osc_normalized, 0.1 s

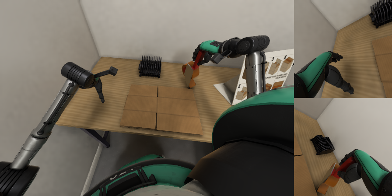R 435 -464 1045, 33 -17 -93, 94 11 32, 16, tips 16 30 124, 22 60 126, 4 61 126, -13 61 121, -27 55 109. L 507 46 934, 0 0 -100, -100 0 0, 96, tips 15 12 123, 21 -106 124, 4 -106 125, -13 -107 122, -28 -104 102. Base. Camera 107 -31 1332, 55 -26 -79, -39 -92 3

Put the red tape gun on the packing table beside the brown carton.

[-0.024, 0.039, -0.007, -0.022, 0.030, 0.098, 0.99, 0.000, 0.000, 0.000, 0.000, 0.000, 0.000, 0.000, 0.000, 0.000, 0.000, 0.000, 0.000, 0.000, 0.000, 0.000, 0.000, 0.000, 0.000, 0.000, 0.000, 0.000, -1.00, 0.000, 0.000, 0.000, 0.000, 0.000, 0.000, 0.000, 0.000, 0.000, 0.000, 0.000, 0.000, 0.000, 0.000, 0.000, 0.000, 0.000, 0.000]
